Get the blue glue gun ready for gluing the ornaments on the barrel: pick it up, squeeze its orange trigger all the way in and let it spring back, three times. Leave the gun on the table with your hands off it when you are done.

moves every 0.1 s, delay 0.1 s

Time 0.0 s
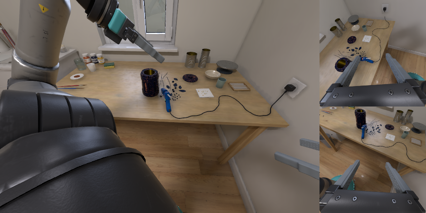C545 R577563277474561575594499534080e586576187 L497531339565567536540510409080e417544309

hold
L500504503501499499500
L501509509502498496500
L503519517503497493500
L505530526504494490500
L508536532503491488500
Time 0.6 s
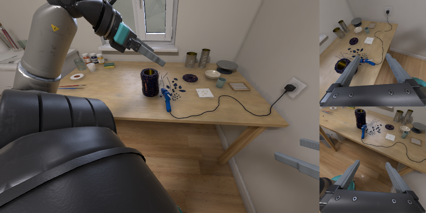C545 R577563277474561575594499534080e586576187 L498537345569560541544510411080e415549305

L510539533501489488500
L512541532499487489500
L513541531497485491500
L512538528494484493500
L512535524492483495500e508502511
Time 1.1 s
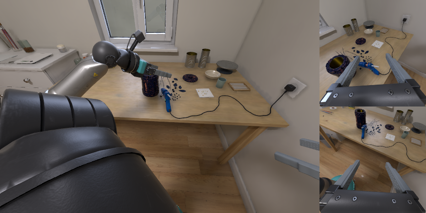C545 R577563277474561575594499534080e586576187 L504559363567548556565498424080e415562295

L511530520492483498500e510498518
L509527518491483499500e512497522
L508525516490483500500
L506523513490483501500
L505520511491484503500
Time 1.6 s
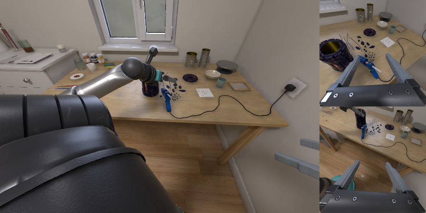C545 R577563277474561575594499534080e586576187 L510574373549557566585484450080e421562305

L503519509491484503500
L502517508490484503500
L501515507490484504500
L499514506491483505500
L499513505491483505500
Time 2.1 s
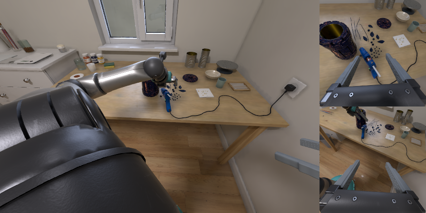C545 R577563277474561575594499534080e586576187 L511584378524571566597484481080e431555319

L499512503491485506500
L499511502491485506500
L498509501492485506500e530505510
L498508501493485506500e526497511
L498505501494488505500e520495509
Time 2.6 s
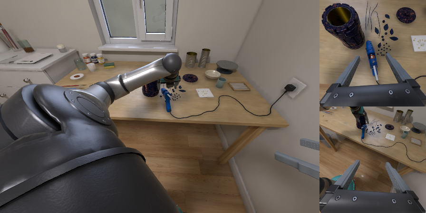C545 R577563277474561575594499534080e586576187 L511590379497582557599495513080e449561325

L498503500496492503500e513496506
L499502499498496502500
hold
hold
hold
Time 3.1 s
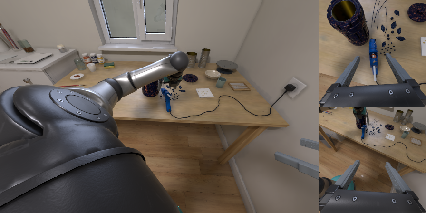C545 R577563277474561575594499534080e586576187 L510591379488585551597500523080e456559328

L498505504500500500494e497495501
L497512509500500500489e495492502
L496522515500499500500e494492502
L495529518500499499495e497497501
L495528518
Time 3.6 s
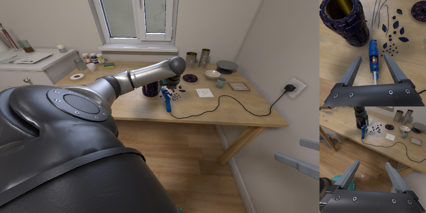C545 R577563277474561575594499534080e586576187 L509598384487585551597500524065e454557329

L496524515500500500494
L497517510
L498511506
L499505503
hold
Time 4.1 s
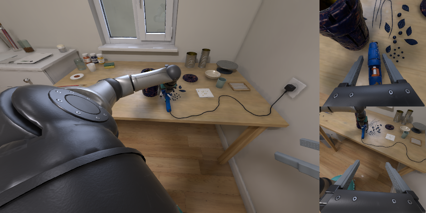C545 R577563277474561575594499534080e586576187 L507608390487585551597500525058e455559328

hold
L500500500500501500460
L500500500500500500460
L500500500500500500460
L500499500500500500460
L499500500500500500463
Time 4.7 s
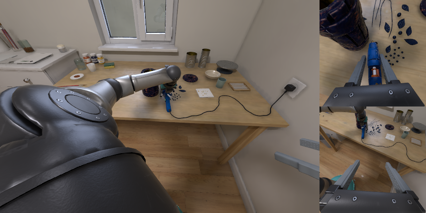C545 R577563277474561575594499534080e586576187 L508608390487585551597500524037e455559328

hold
L500500500
hold
hold
R499501503500499501500 L501493500
R498502507499498501500 L501484499501500500500
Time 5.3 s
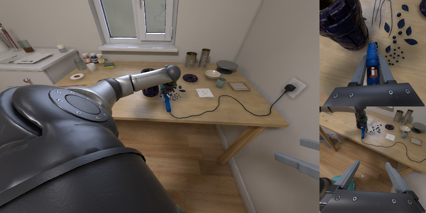C545 R577563277473561575594499534080e586576187 L507608390487585551597500524032e455559328

R497503514499497502500 L504472499501502500500
R495505519498495504500 L506463498500504499500
R493507526498494506500 L512463495499510497500
R491508530497493506500 L518469493499515495500
R490508532497494506500 L521477491500517495500
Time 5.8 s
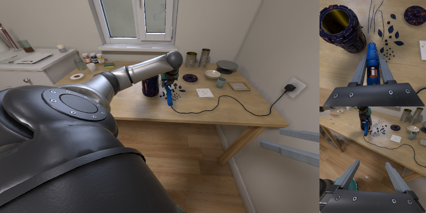C545 R574566288462561570590507542080e587576196 L511592388496585553599497513032e453554330

R491508532497494507500 L522483490500517495500
R490509532498495507500 L524488489499518495500
R489508532498496507500 L525490489499518495500
R489508532498497506500 L526491487499518495500
R490508532498498506500e490498529 L528493485499517495500
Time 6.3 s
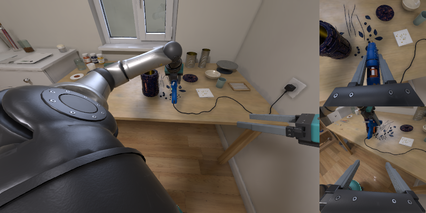C545 R568571306447558562583521551080e585574214 L524584382521584550597488480032e450551330

R490508532499499506500 L530495485500517495500
R490509532499500506500 L531496484500518495500
R490509532500501506500 L532496483499518494500
R490509533500502506500 L534497481499517494500
R491509533500503505500 L536498480500517495500
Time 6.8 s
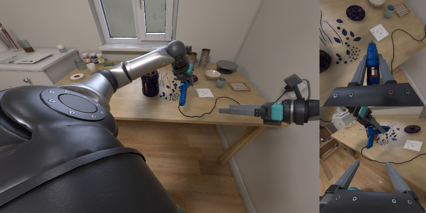C545 R563576324440553560579532552080e580573229 L541581373544581538583479449032e452552330

R492509532501503505500 L538499479500517495500
R495507527501504504500 L538499479499516495500
R496506522501504503500 L537500479499515496500
R497505516501503502500 L529500484500511497500
R499503510501502501500 L518500490500507498500
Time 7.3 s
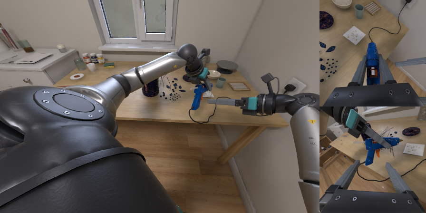C545 R559580339439547564579538548080e574570239 L561581362560577522562472427032e463557330

R499501504 L508500495
hold
L500500500500500500500
L500499500
hold
R498502503
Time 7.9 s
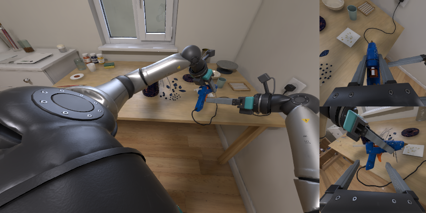C545 R559580340439546565580538547080e573570240 L565581360562576519559472424032e466558330

R495505507
R489510514499500500500
R484513518 L500500500
R482513518500501499500
R484511515
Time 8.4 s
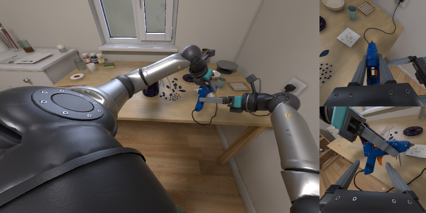C545 R553585347439547564580539547080e570568244 L565581360562576520559472424032e466558330

R488508511
R492505507500500500500
R496503504
hold
R500500500
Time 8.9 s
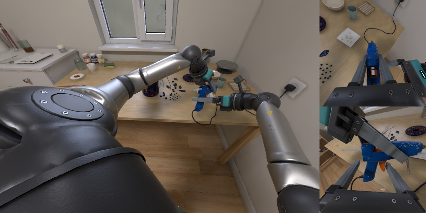C545 R548589351440547565580539546080e566567248 L565581360562576520559472424032e466558330

hold
R500500499500500500460
R500500500500500500460
R500500500500500500460
R499499500500500500466
hold
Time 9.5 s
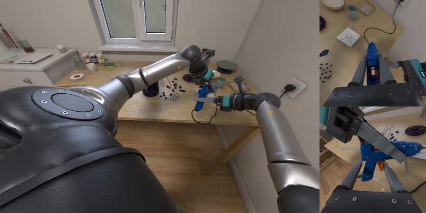C545 R549589351440547565580538546060e566567248 L565581360561577519559472424032e466558330

hold
hold
hold
hold
hold
R500498501501500500534
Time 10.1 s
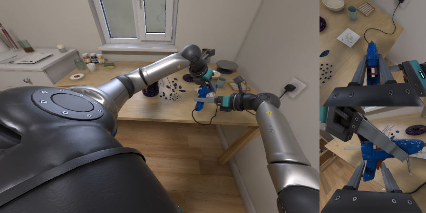C545 R548589351440547564580539546046e566567248 L565580360562576520559472424032e466558330

hold
hold
hold
R500502499
hold
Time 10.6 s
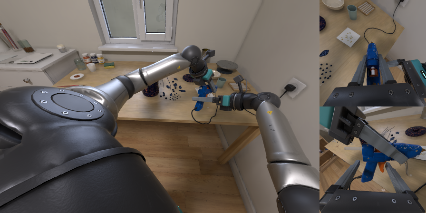C545 R548588352440547565580539546080e566567248 L565581360562576519559472424032e466558330

R500501499499500500460
R500501499500500500460
R501501500500500500460
R500500500500500500466
hold
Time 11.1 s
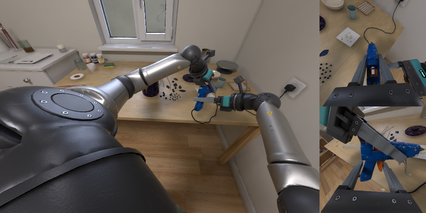C545 R549589351440547565580539546057e566567248 L565581360562576519559472424032e466558330

hold
hold
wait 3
R500498501
R500497501
hold
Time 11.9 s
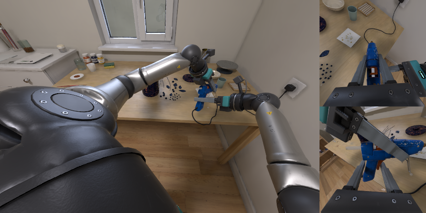C545 R548589351440547565580539546047e566567248 L565580360562576520559472424032e466558330

hold
hold
R500498501501499499533
hold
R500498500500500500500
hold
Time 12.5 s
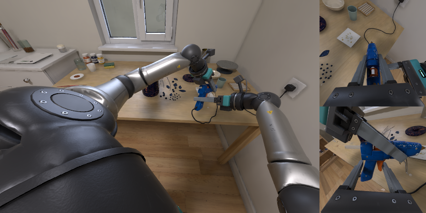C545 R548588352440547565580539546063e566567248 L565580360562576519559472424032e466558330

hold
hold
R500502500500500500460
R500501500500500500460
R500500500500500500460
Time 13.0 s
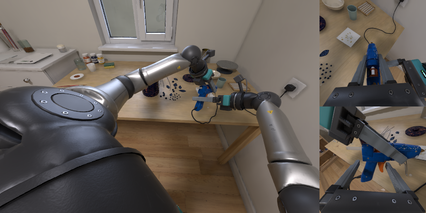C545 R549588352440547565580539546076e566567248 L565581360562576519559472424032e466558330

R500500499500500500467
hold
hold
hold
hold
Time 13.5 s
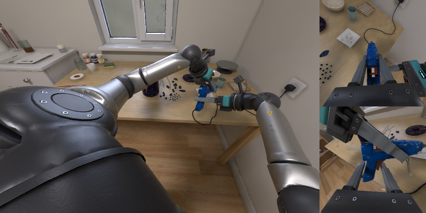C545 R548589351440547565580539546047e566567248 L565580360562576520559471424032e466558330

R500498501501500499533
hold
hold
hold
hold
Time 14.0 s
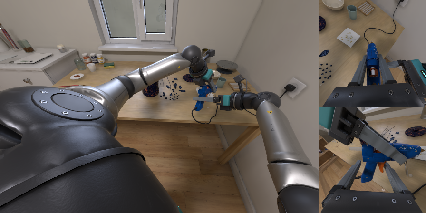C545 R548588352440547565580538546076e566567248 L565581360562576519559472424032e466558330

hold
hold
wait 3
R500502499
hold
hold
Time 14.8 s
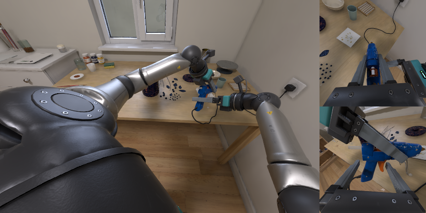C545 R548589351440547565580538546080e566567248 L565581360562576519559472424032e466558330

hold
R504497496e500502499
R509494491
R515488484
R521483477 L499500500
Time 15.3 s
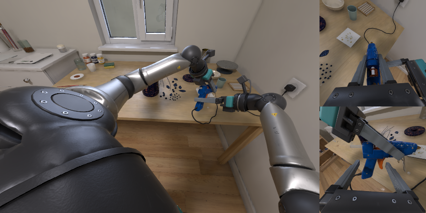C545 R551587349440547565580538546080e566568247 L565581360562576519559472424032e466558330

R525479471 L493500503500498501500
R526478469 L485499508500495501500
R524478470 L474499514500491502500
R520480472 L466499519501487504500
R514486480e509500490 L462500522501484505500
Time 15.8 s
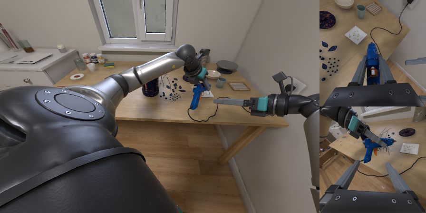C545 R564575333441547565580538546080e577570236 L556581365557578526567474431032e461557330

R508492488e504500496 L462500521501483505500
R503496494 L463501520501483505500
L466501519501483505500
L467503518501482505500
L468504517501482505500
